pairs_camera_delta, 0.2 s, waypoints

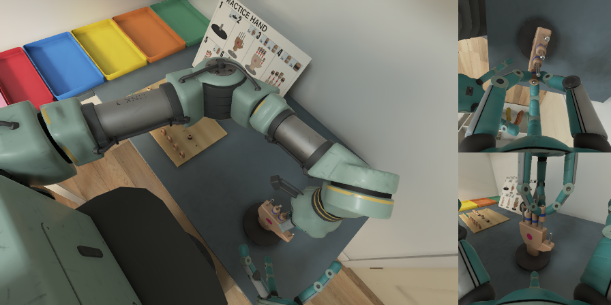R 119 224 496, 16 -87 47, 79 40 46, 142, tips 0 -109 127, 96 55 129, -96 55 129. L 150 159 507, -12 46 88, 7 -88 47, 11, tips 0 14 146, 12 -7 146, -11 -7 146. Base. Camera 690, 11 -46 -88

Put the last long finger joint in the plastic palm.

R: position x=+0 y=+0 z=+0 rotation rx=-0.1 ry=+0.1 rz=+0.0 thumb thumb_x=+0 thumb_y=+0 thumb_z=+0 index index_x=+0 index_y=+0 index_z=+0 middle middle_x=+0 middle_y=+0 middle_z=+0 | L: position x=+0 y=+0 z=+0 grip=-11 thumb thumb_x=+0 thumb_y=-3 thumb_z=-2 index index_x=-6 index_y=+3 index_z=-3 middle middle_x=+4 middle_y=+2 middle_z=-1 | base forward=+0 left=+0 turn_left=+0.0
